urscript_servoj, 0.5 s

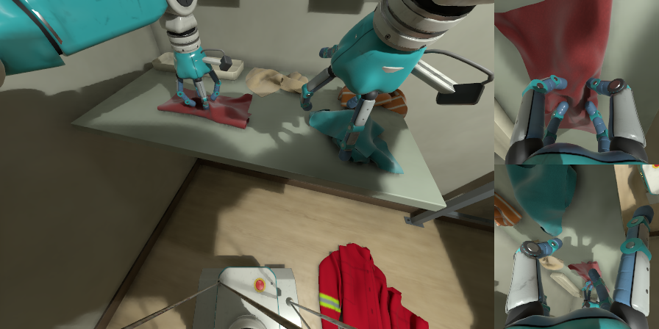R joints 62 45 -73 129 43 -91 0, 401 -140 900, 44 2 -90, -7 100 -1, 60, tips 0 -37 123, 92 0 112, 0 37 123, -92 0 112. L joints 54 11 -35 57 37 -89 59, 569 122 808, 10 -3 -99, -91 -40 -8, 43, tips 0 28 123, 28 0 123, 0 -28 123, -28 0 123. Torso joints 468. Base. Head 0 52. Camera 152 0 1054, 61 0 -79, 0 -100 0
servoj([1.0753, 0.7848, -1.2808, 2.2433, 0.7462, -1.5816, -0.0085]) # right
rq_move(134) # right
set_thumb([0.000, -0.037, 0.123]) # right
set_index([0.092, 0.000, 0.112]) # right
set_middle([0.000, 0.037, 0.123]) # right
set_ring([-0.092, 0.000, 0.112]) # right
servoj([0.9451, 0.1986, -0.6046, 0.9872, 0.6471, -1.5509, 1.0295]) # left
rq_move(169) # left
set_thumb([0.000, 0.028, 0.123]) # left
set_index([0.028, 0.000, 0.123]) # left
set_middle([0.000, -0.028, 0.123]) # left
set_ring([-0.028, 0.000, 0.123]) # left
set_torso([0.468])
set_base([0.000, 0.000, 0.0000])
set_head([0.0003, 0.9084])

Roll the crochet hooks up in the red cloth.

rq_move(133) # right
set_thumb([0.000, -0.036, 0.123]) # right
set_index([0.096, 0.000, 0.108]) # right
set_ring([-0.096, 0.000, 0.108]) # right
servoj([0.9725, 0.1808, -0.6000, 0.9293, 0.6639, -1.5711, 1.0133]) # left
rq_move(122) # left
set_thumb([0.000, 0.037, 0.123]) # left
set_index([0.037, 0.000, 0.123]) # left
set_middle([0.000, -0.037, 0.123]) # left
set_ring([-0.037, 0.000, 0.123]) # left
set_head([-0.0018, 0.9084])
